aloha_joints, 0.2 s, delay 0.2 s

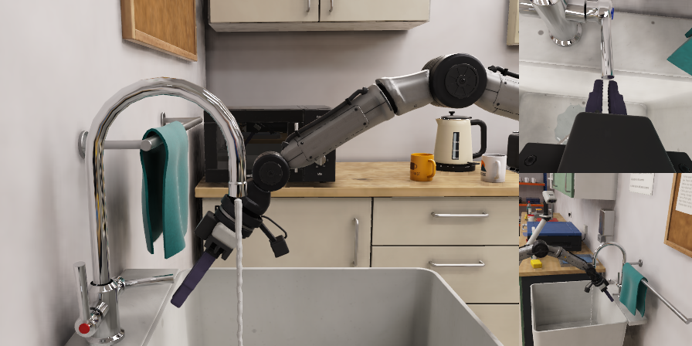R joints -47 40 25 56 3 22 -1, 477 514 340, 39 44 -81, 72 -69 -3, 7. Camera -137 934 656, 71 -68 -17, -69 -72 -1
[-0.816, 0.703, 0.439, 0.984, 0.049, 0.388, -0.019, 0.08]

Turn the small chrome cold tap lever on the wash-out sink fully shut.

[-0.816, 0.713, 0.426, 0.969, 0.047, 0.405, -0.016, 0.10]
